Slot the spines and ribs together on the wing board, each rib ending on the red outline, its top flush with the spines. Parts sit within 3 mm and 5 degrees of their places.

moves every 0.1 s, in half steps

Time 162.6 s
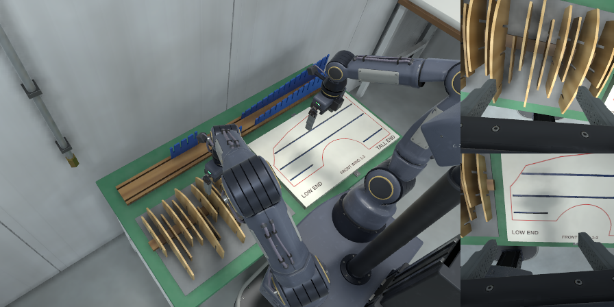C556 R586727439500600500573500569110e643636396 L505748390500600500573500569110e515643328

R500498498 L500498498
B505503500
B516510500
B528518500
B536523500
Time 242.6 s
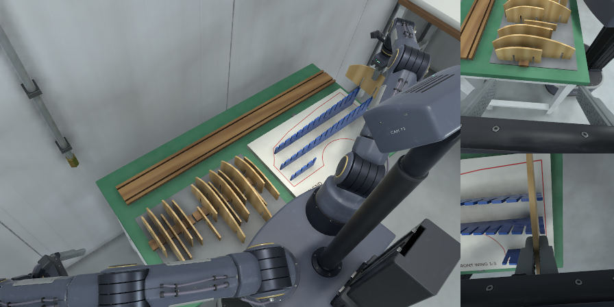C556 R659748512500600500580500560005e634667441 L419747319561564546560500420110e456681290

R503510496
R502510498
R502510498
R502508498
R500508498
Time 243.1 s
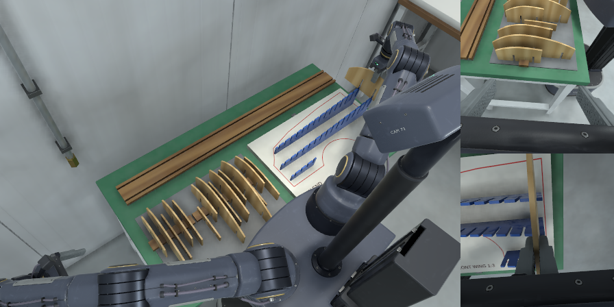C556 R660751511500600500580500560005e635668442 L419747319561564546560500420110e456681290

R498510500
R500510500
R500508498
R500508498
R500508498
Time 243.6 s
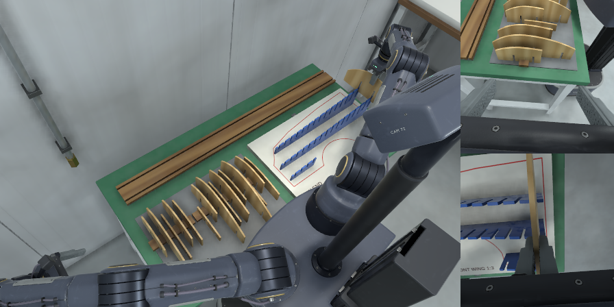C556 R659754512500600500580500560005e635669442 L419747319561564546560500420110e456681290

R500510498
R502510498
R502510498
R502510498
R502508500
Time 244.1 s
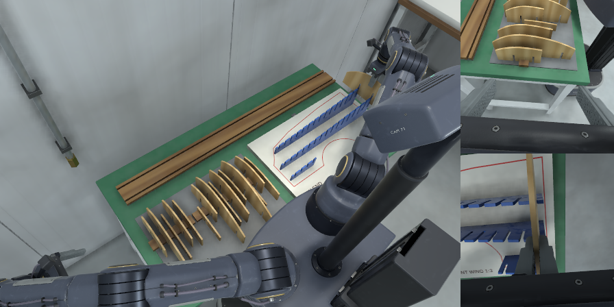C556 R659757512500600499580501560005e635670443 L419747319561564546560500420110e456681290

R502508500
R502508498
R502510498
R500508498
R500508498
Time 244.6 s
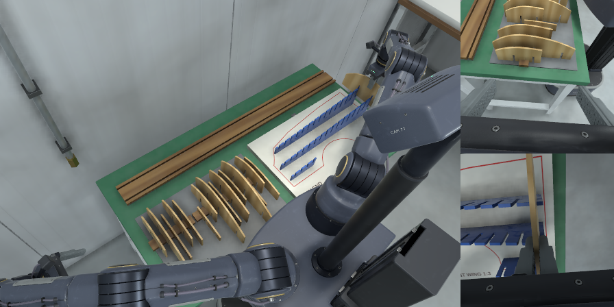C556 R660760512500600500580500560005e635672444 L419747319561564546560500420110e456681290

R500508498
R502508498
R502504498
R500502498
hold
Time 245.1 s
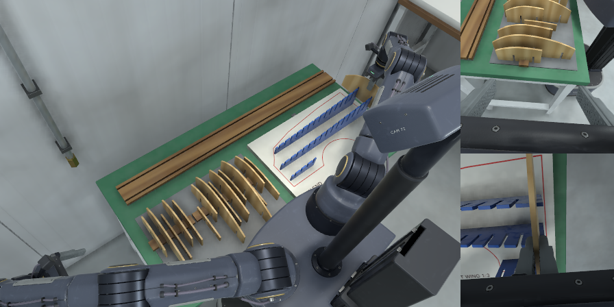C556 R660762512500600500580500560005e636672444 L419747319561564546560500420110e456681290

hold
hold
R500498498
R499500496502500500500
R497502495
R498506498
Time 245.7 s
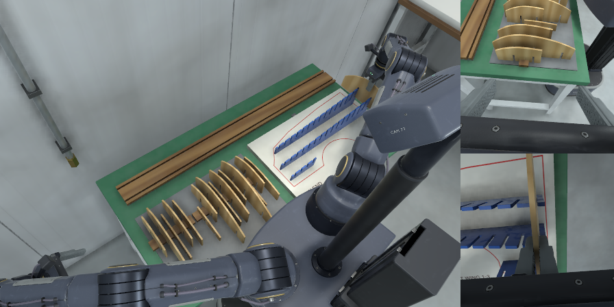C556 R659763511500600501580500560005e636672444 L419747319561564546560500420110e456681290

R498508500
R498510498
R500508498
R502510498
R502510498
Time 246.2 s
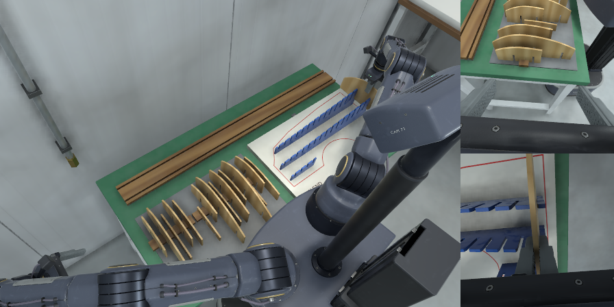C556 R659766511500600500580500560005e636673445 L419747319561564546560500420110e456681290

R502510498
R502508498
R502508498
R500508498
R500508500
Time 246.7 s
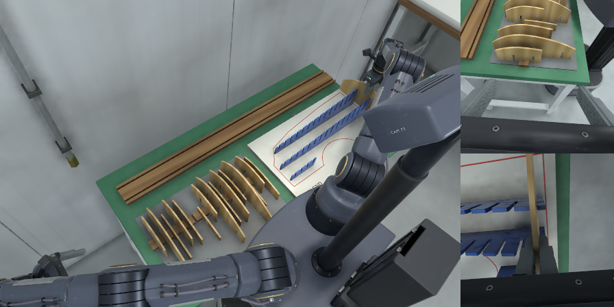C556 R659769511500600500580500560005e636674445 L419747319561564546560500420110e456681290

R500508500
R498508498
R498508498
R500508498
R500510500
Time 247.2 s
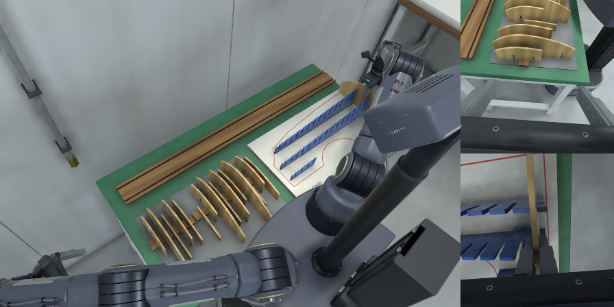C556 R659772511500600500580500560005e636676446 L419747319561564546560500420110e456681290

R500510498
R500510498
R500510498
R500510498
R500510498
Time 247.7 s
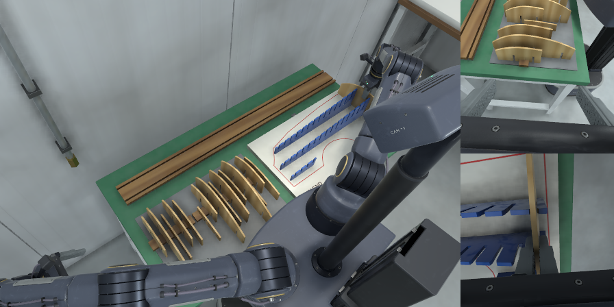C556 R659775511500600500580500560005e636677447 L419747319561564546560500420110e456681290

R500510498
R500508498
R500506498
R500504498
R500504498
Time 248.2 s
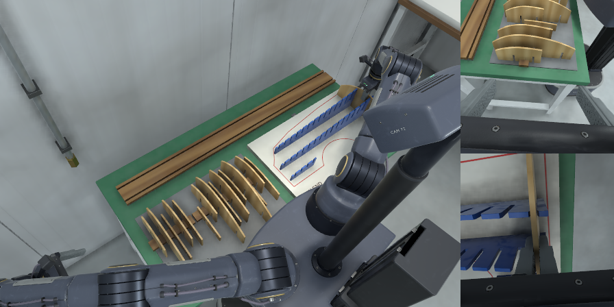C556 R659777511500600500580500560005e637679448 L419747319561564546560500420110e456681290

R500504498
R500504498
R500504498
R500504498
R500506498
R500508498
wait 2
R502500500500500500500
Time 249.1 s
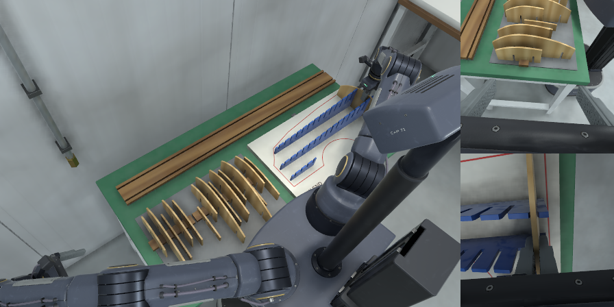C556 R659778511500600500580500560005e637679448 L419747319561564546560500420110e456681291

hold
hold
R500500498
R500498498
hold
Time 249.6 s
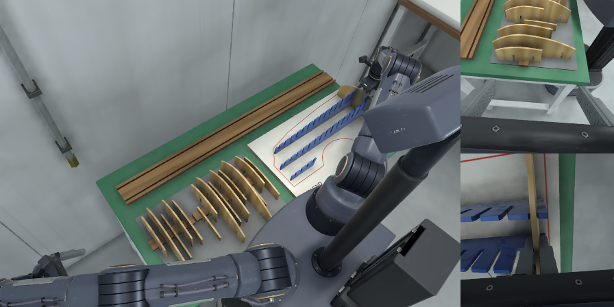C556 R659778512500600500580500560005e636679448 L419747319561564546560500420110e456681291

hold
hold
hold
R502498498500500500514
R502498498500500500510
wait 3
R500500500
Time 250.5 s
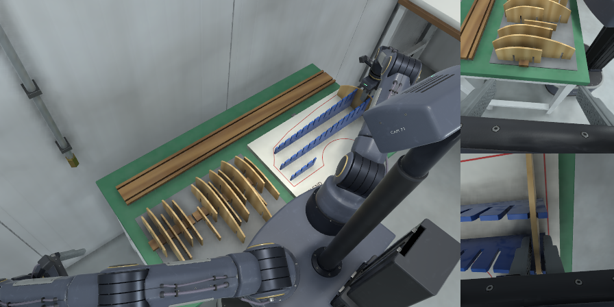C556 R659778512500600500580500560015e637679448 L419747319561564546560500420110e456681290

R500496498
R499486496500500502500
R499470496
R500452498
R491444492
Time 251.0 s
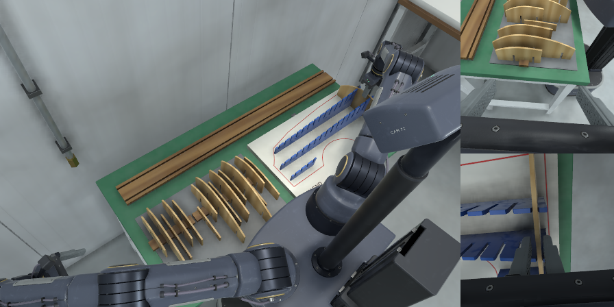C556 R659770511499600500580500560015e636676446 L419747319561564546560500420110e456681290

R473448480
R452462464500500500504
R433480447
R421492437
R422500435
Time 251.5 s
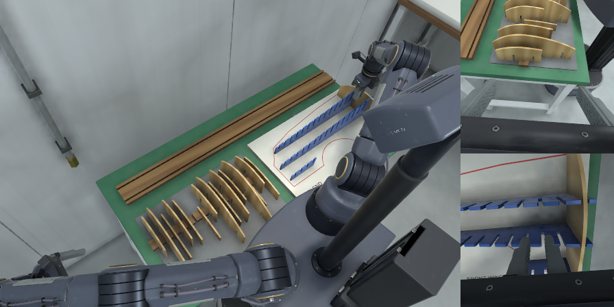C556 R642764499500600500580500560019e630661437 L419747319561564546560500420110e456681290

R420502434
R416502434
R414502433
R418502434
R417502436500500502503
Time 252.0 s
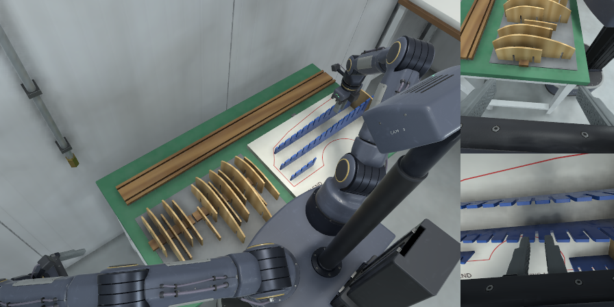C556 R621764483500600500580500560019e623650428 L419747319561564546560500420110e456681290

R413506437
R413506439
R417506438498500500496
R419502436
R421498437
